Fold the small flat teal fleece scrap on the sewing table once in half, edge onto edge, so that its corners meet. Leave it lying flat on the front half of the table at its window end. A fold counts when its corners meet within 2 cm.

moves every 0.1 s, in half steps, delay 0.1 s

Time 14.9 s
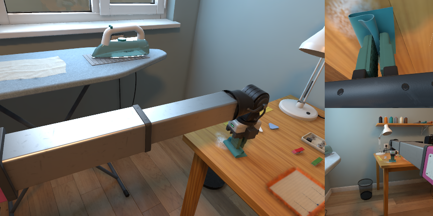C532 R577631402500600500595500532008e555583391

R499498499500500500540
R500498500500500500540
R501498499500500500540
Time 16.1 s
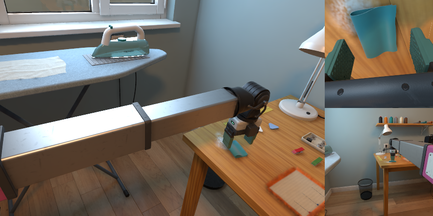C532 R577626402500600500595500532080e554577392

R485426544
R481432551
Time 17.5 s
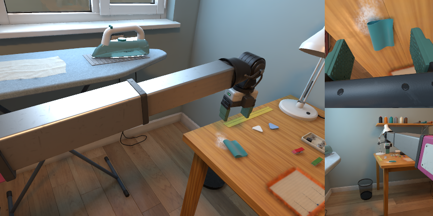C532 R572610415500600499595500532080e551564403

hold
hold
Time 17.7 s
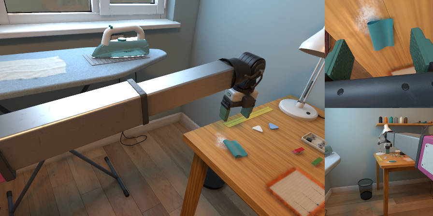C532 R572610415500600499595500532080e551564403

done
